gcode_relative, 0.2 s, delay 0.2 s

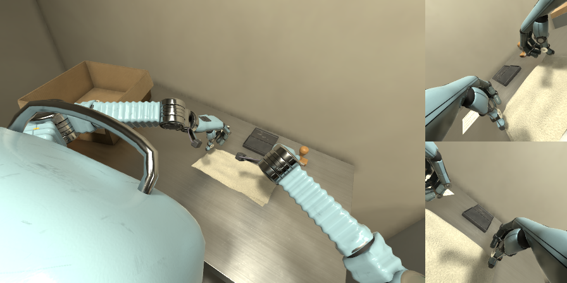R 628 -77 955, -1 0 -100, 100 -1 -1, 25, tips 16 68 127, 25 109 127, 7 109 127, -11 109 123, -28 112 106. L 615 139 957, -1 0 -100, -95 30 1, 40, tips 16 -61 128, 24 -117 128, 7 -117 127, -11 -118 122, -28 -121 107. Camera 135 -91 1462, 66 33 -68, 51 -85 9

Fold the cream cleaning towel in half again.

T1 G91 G1 X-3.4 Y-0.6 Z0.8 A0.0 B0.0 C-0.9 S23.9
T2 G91 G1 X-7.3 Y5.0 Z1.8 A0.2 B-0.1 C-8.0 S39.9
